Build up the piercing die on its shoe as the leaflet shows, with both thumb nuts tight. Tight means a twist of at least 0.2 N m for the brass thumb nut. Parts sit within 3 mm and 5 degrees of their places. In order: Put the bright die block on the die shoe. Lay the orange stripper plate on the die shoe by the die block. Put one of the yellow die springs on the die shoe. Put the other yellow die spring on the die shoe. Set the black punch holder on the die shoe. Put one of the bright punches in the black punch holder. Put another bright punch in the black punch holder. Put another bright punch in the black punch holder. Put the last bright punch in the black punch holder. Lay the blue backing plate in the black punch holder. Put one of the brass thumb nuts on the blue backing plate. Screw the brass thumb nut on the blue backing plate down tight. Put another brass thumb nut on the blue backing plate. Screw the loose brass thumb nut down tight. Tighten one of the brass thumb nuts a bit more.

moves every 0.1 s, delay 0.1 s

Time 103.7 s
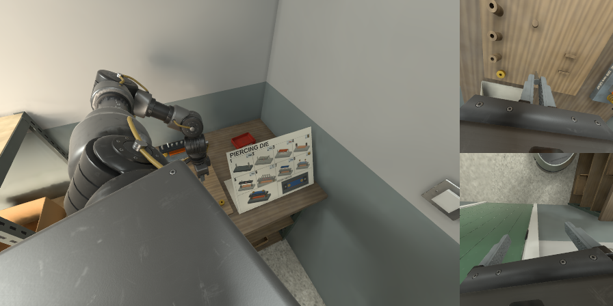C548 R642594233500600500439500579110e630517174 L467672370499600500461500592011e418566367 E552548

L477494552
L477494552
L476494552501500500500
L477494552
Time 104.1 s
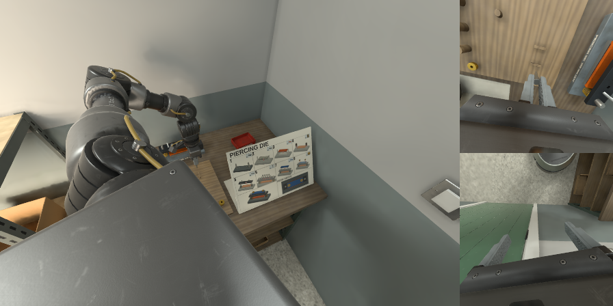C548 R642594233500600500439500579110e630517174 L458670392499600500461500592011e416563366 E552548

L477494551
L477494551e519506509
L478494551
L480494548
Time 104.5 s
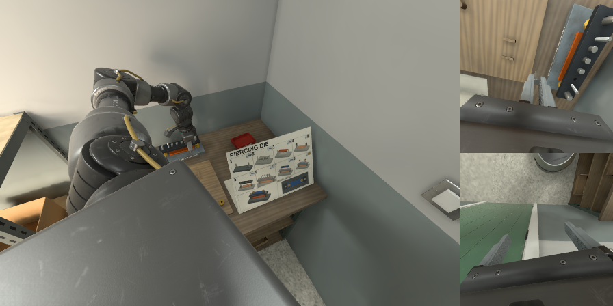C548 R642594233500600500439500579110e630517174 L448667412500600500461500592011e421565369 E552548

L481497541
L485499534e547514513
L489505525e551518509
L494507518e547520506
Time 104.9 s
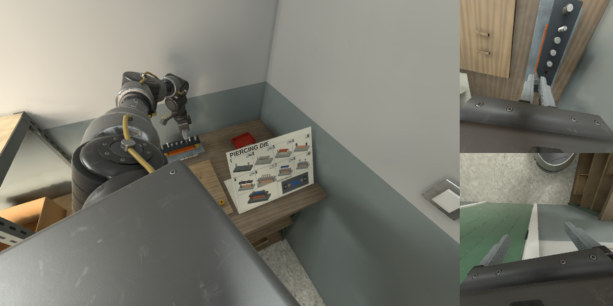C548 R642593233500600500439500579110e630517174 L441666429500600500461500592011e437570373 E552548

L498505508501501501500e528516502
L500501503
hold
hold
